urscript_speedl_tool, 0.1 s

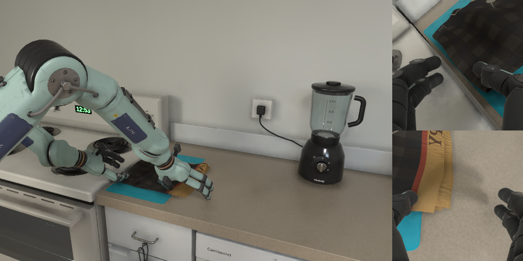R -21 531 948, 37 78 50, 89 -13 -44, 129, tips 0 -76 177, 15 75 178, -15 75 178. L -286 533 1100, 58 50 64, 53 36 -77, 49, tips 0 36 176, 15 -35 178, -15 -36 178. Camera 569, 0 32 95, 100 -1 0

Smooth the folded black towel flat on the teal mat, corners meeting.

speedl(in_tool([-0.001, 0.020, 0.005, 0.00, 0.00, 0.00]), a=5) # right
rq_move(37) # right
set_thumb([0.000, 0.000, 0.000]) # right
set_index([0.000, 0.000, 0.000]) # right
set_middle([0.000, 0.000, 0.000]) # right
speedl(in_tool([0.000, 0.000, 0.000, 0.00, 0.00, 0.00]), a=5) # left
rq_move(168) # left
set_thumb([0.000, 0.000, 0.000]) # left
set_index([0.000, 0.000, 0.000]) # left
set_middle([0.000, 0.000, 0.000]) # left
